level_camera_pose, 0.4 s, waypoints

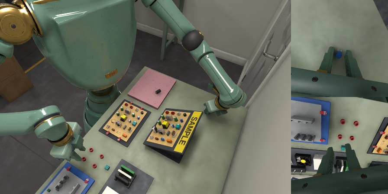R -220 662 269, 17 99 -2, 15 0 99, 26. L 316 769 527, -10 94 32, 96 0 28, 25. Base. Camera 1585, 1 79 62, 100 -1 0
R445666317517599498515500599026 L579692382490594532596500528025 B500500500

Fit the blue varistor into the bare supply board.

L579692382490594532596500528019
